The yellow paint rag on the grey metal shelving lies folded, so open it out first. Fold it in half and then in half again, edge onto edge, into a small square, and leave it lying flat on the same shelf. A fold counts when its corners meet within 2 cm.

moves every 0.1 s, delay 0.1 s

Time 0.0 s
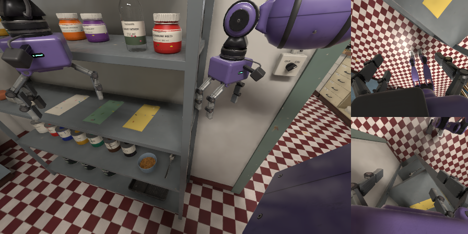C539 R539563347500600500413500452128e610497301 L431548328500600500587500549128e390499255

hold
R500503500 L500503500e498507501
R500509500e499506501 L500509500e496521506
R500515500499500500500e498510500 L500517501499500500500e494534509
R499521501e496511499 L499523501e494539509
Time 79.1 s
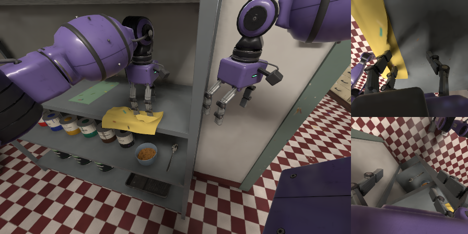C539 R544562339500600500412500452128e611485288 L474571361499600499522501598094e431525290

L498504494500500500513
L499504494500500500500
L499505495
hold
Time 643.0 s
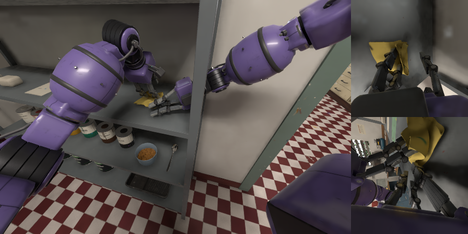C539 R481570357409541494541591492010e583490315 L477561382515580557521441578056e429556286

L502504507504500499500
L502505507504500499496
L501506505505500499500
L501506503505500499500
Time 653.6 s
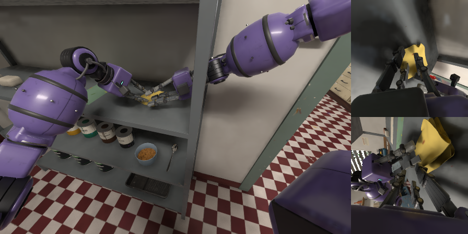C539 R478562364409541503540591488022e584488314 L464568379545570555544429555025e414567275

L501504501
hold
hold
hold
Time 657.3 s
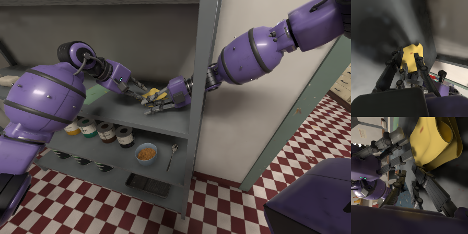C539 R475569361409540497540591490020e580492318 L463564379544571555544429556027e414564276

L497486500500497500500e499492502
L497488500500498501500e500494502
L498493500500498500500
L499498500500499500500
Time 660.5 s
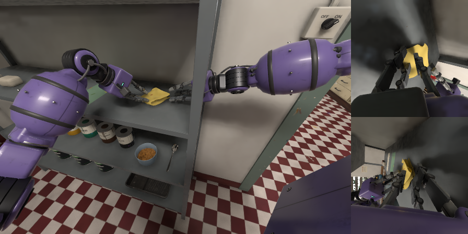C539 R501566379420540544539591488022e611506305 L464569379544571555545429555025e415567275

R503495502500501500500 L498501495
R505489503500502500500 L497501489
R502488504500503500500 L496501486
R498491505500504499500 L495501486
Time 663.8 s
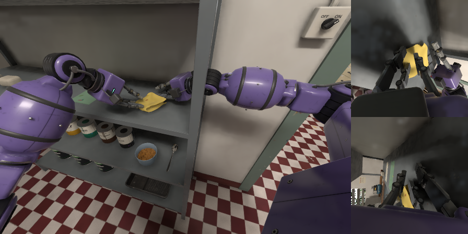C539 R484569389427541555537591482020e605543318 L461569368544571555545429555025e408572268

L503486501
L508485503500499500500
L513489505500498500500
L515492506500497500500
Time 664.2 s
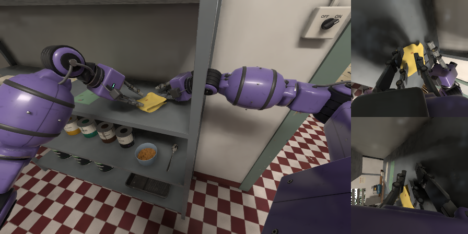C539 R484569389427541555538591482020e605543318 L463564368544571555544430556027e410568271

L516495507500497500500
L516498509500497500500
L516500509500498500500
L516502509500498500500e514501508
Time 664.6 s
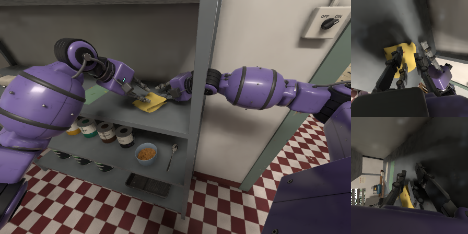C539 R484569389427541555538591482020e605543318 L470562372541571557542430558027e414566275

L515503509500497500500
L511507507
L506509504
L502507502
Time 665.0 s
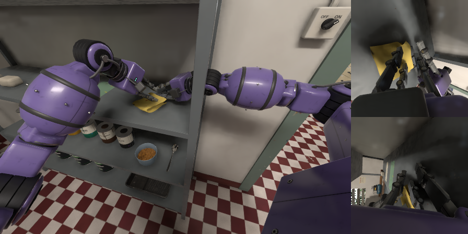C539 R484569389427541555537591482020e605543318 L476564375539571558540430559027e418567277

hold
hold
hold
L500502500
L500504500
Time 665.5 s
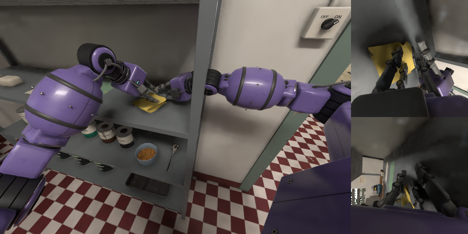C539 R484569389427541555538591482020e605543318 L476566375540571558540430559027e419568277

L500504500
L499504499
R499501501
R498501502 L500503500
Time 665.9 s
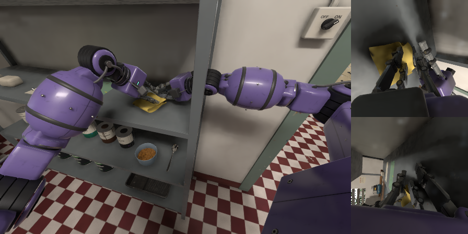C539 R484569389427541555538591482020e605544318 L476567375540571558540430559026e418569277

R497501502
R497501503
R497501503
R497501503
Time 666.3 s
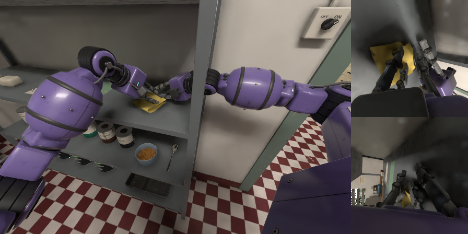C539 R483569390427541555538591482020e604544319 L476567375540571558540430559026e418569277

R497501502
R497501502
R498501502
hold
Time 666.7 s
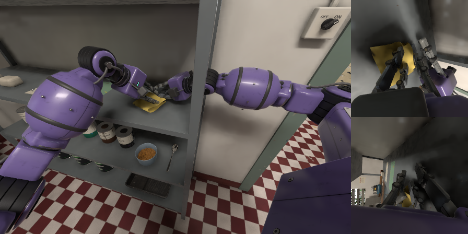C539 R482569391427541555538591482020e603545320 L476567375539571558540430559026e418569277

hold
R500502501 L500496501500500500500
L500491501
R500503500 L499491503502503503500
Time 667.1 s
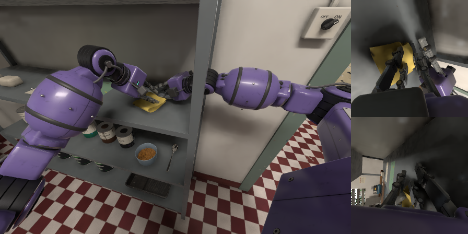C539 R482569391427541555538591482020e603545320 L476565375539571558540430559027e418567277

R500504500 L499493505504507505500
L498496506505509506500
R500503500 L498497506505509507500
L498497506505509508500
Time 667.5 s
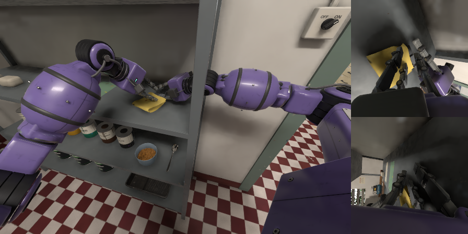C539 R482570391427541555538591482019e603546319 L475563378540571558553431548027e418564278

L498498506505509508500
R500501500 L497499506505509507500
L497500506504508506500
L499505503503505504500
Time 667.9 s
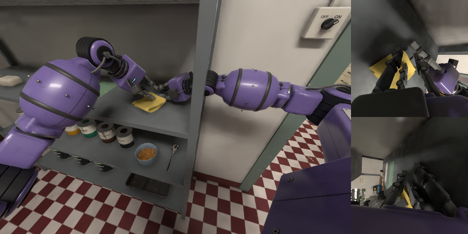C539 R483571391427541555538591482019e603546319 L474562380540571558567434535027e417561279

L500509501
L499509499
L499505498
L500505497
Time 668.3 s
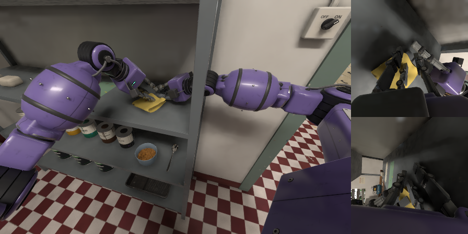C539 R483570391427541555538591482019e603546319 L474565380540571558568435533026e416563278

L500505496
L500504496e500506498
L500504496e501506498
L501503496
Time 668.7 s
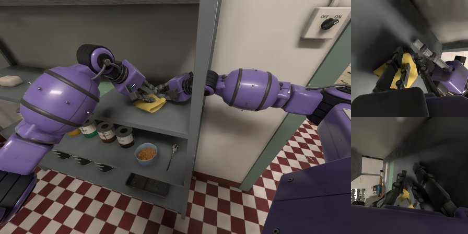C539 R483570391427541555538591482019e603546319 L474567378540571558568435533025e416565277

L500501496
L500501496
L500501495
L500500495
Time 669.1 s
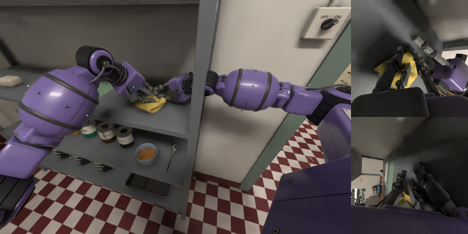C539 R483571391427541555537591482019e603546319 L474567376540571558568435533025e415566276

L500500496
L500500496
L500501496
hold
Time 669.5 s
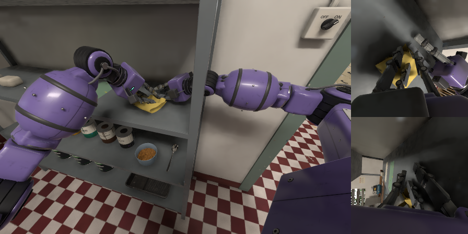C539 R483571391427541555538591482019e603546319 L474567374540571558568434533025e414566275

L500500499
hold
hold
hold
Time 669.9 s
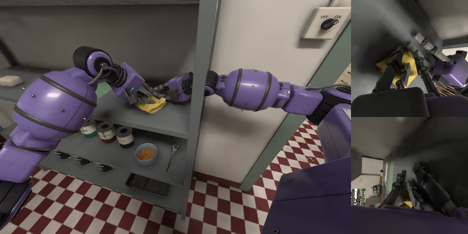C539 R483571391427541555538591482019e603546319 L474567374540571558568434533025e414566275

Re498510500
Re498522498
Re495528498
Re494531497
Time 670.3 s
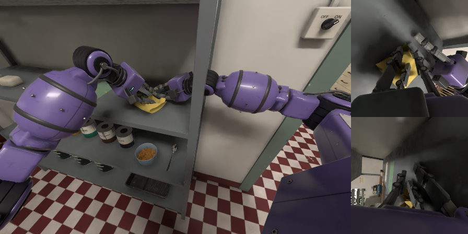C539 R483570391427541555538591482019e602553319 L474567374540571558568434533025e414566275

Re491533497
Re490534496
R500498501e491526497
R502490501e496508500
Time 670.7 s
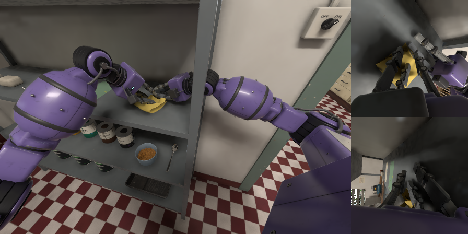C539 R483570391427541555538591482020e599566317 L474567374540571558568435533025e414566275

R507484500
R512483497500499500500
R517487494500497500500
R519490491500496500500
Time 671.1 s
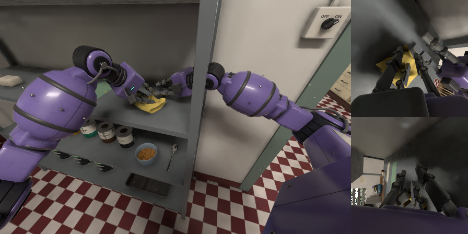C539 R488563389426541553538591483022e604561316 L474566374540571558568434533025e414566275

R518493488500495500500
R517494485500494500500
R516495483500493500500
R515496482500492500500
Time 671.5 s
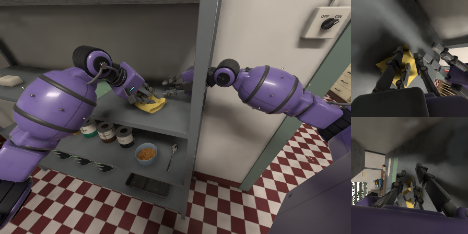C539 R496560382421541546540591487022e613554309 L474566374540571558568434533025e414566275

R512497482500491500500
R508496481500490500500
R504497485500491500500
R501499492500495500500 L499501500
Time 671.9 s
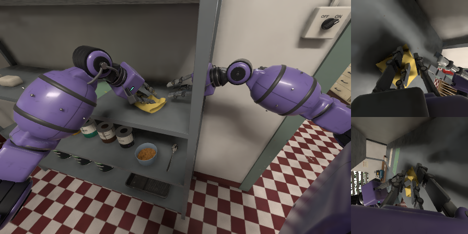C539 R500559375416541536541591492022e617556304 L474566374540571558568434533025e414566275

hold
hold
hold
R496500502
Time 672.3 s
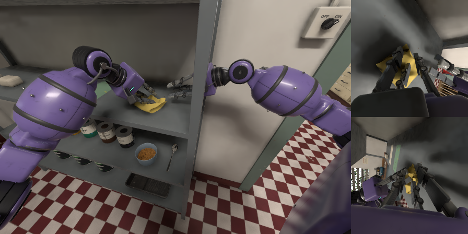C539 R499559374416541535541591493022e617556304 L474567374540571558568435533025e414566275

R492500504
R490500506499501500500
R490501505
R490500505
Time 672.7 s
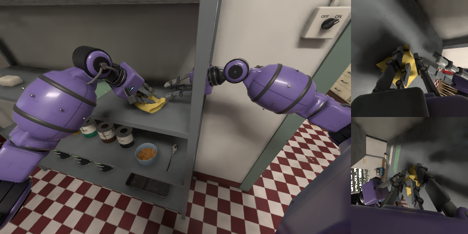C539 R495559376416541535541591491022e614555308 L474567374540571558568435534025e414566275

R490500504500501501500
R491502504
R494504502
R498507501499500500500
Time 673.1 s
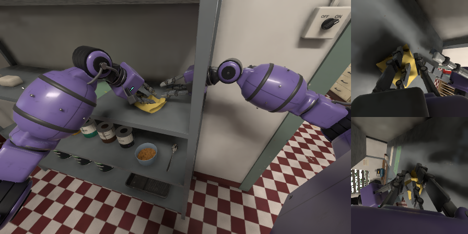C539 R492560378416541536540591491022e612554310 L474567374540571558568435534025e414566275

R501510499
R502511498
R502511498500499500500
R502511498
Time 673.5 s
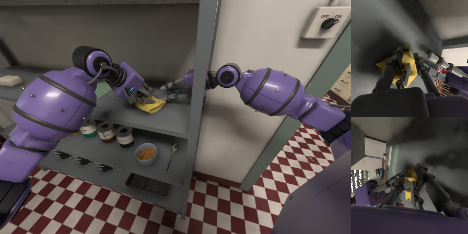C539 R492564377416541535540591490022e612557309 L474567374540571558568435533025e414566275

R502511499
R502510499
R502510499
R502507499
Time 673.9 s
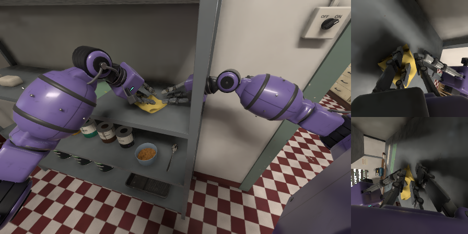C539 R493569377415541535540591491020e613560307 L474567374540571558568435533025e414566275

hold
hold
L500494501
L500488502499499499500
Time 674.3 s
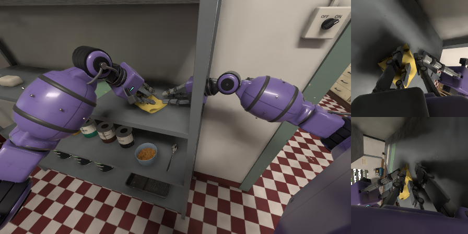C539 R493569377416541535540591491020e613560307 L474566374540571558568435533025e414566275

L497485500498497497500
L495487497496495495500
L492488495495493493500
L490490494494492492500
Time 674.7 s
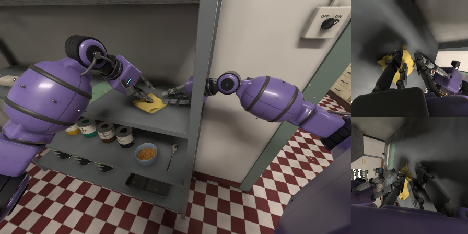C539 R493569377416541535540591491020e613560307 L472560373541571557560432542027e413563276

L489491493495492492500
L488492493495493493500
L487493494495494493500
L489494494496496494500e497501497
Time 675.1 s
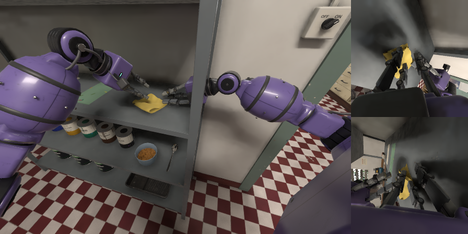C539 R493569377416541535540591491020e613560307 L467556370543571556547430553027e411563274

L493497496497498497500e500502499
hold
hold
hold
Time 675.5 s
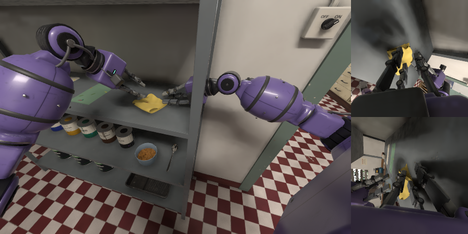C539 R493569377416541535540591491020e613560307 L465555369544571555544430556027e411563274

L509502496500500500496
L518504492500501499493
R500501500 L522506491499501499500
L521506491499501499500
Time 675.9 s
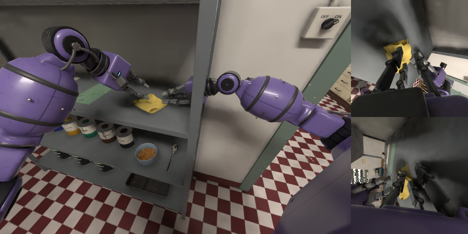C539 R493569377416541535540591491020e613560307 L471557366545571554544430556025e412565274

L521505490499501499491
L521505490499501499494
L521506491499502499500
L520508492499502499500
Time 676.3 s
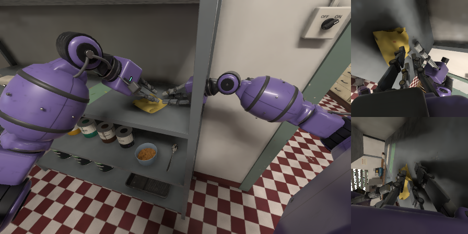C539 R493569377416541535540591491020e613560307 L480559362547571553544430556014e414568275

L517512494499502499500
L514515496500503500500
L509517498500503500500e505513497
L504516498e504512496
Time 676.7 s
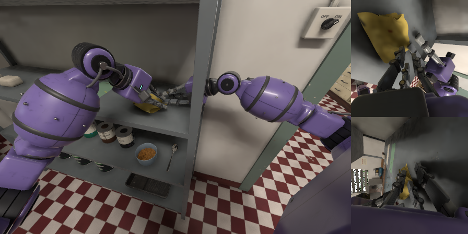C539 R493569377416541535540591491020e613560307 L487565360549571551546430555014e417572274

L499512498
L497506497
L496506496
L495505495
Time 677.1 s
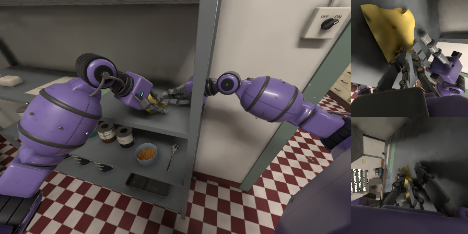C539 R493569377416541535540591491020e613560307 L486569358549571551546430554012e416575272

L495503495
L494502495
L494502494
L494501494
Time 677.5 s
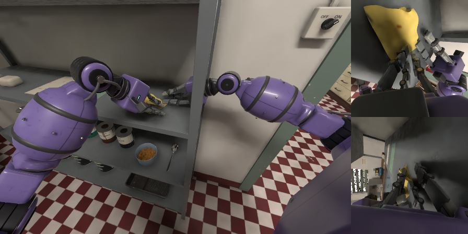C539 R493569377416541535540591491020e613560307 L483570356549571551546430554012e414576269

L495500494
L495500494
L494500495
L494501495
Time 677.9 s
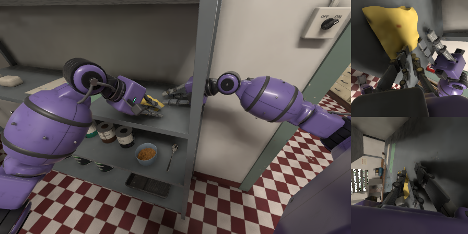C539 R493569377416541535540591491020e613560307 L481570353549571551546430554012e412577268

L495501494
L495501494
L495501495
L495501495
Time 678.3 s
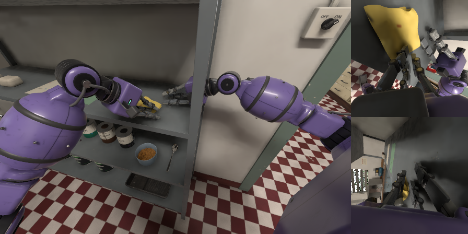C539 R493569377416541535540591491020e613560307 L478570351549571551546430555012e410578265

L497500497
hold
hold
hold
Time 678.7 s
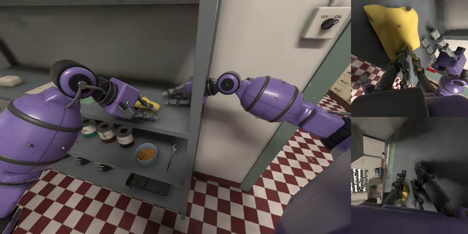C539 R493569377416541535540591491020e613560307 L478570350549571551546430555012e409578265

R500494501 L500501500504500497500
R499488501 L499501500507500494500
R497484501 L499501499508501492500e501523483
R496485501500501500500 L499501500509501492500
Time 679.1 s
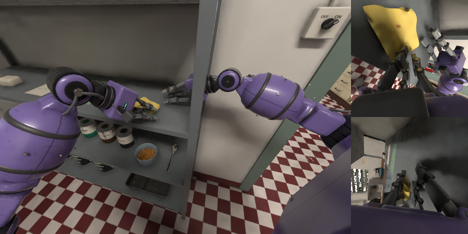C539 R493565377416541535540591491022e613558308 L478569350554563556540422548012e409583260

R494487501500502500500 L499501500509500492500
R493489500501503500500 L499501499509500492500
R495493500 L500501499509500492500
L500501500509500492500
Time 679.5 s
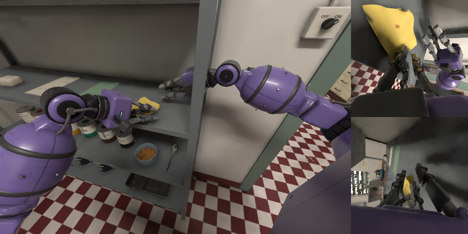C539 R491560377417541538540591490022e612554310 L478569349561548563531412537012e409592252

L500501500509500492500
L499501500509500492500
L499501499509500492500
L499501499508500492500
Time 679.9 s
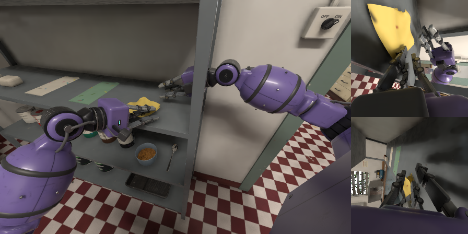C539 R491560377417541538540591490022e612554310 L477570349566532568520405525013e412601244

L500501500508501492500e512518484
L500500500508501493500
L499500500506500496500
L499501500
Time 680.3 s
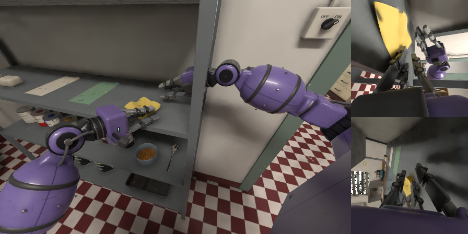C539 R491560377417541538540591490022e612554310 L477570349569518570512402514013e416607239

hold
hold
R489498497500497500500
R479497494501494499500
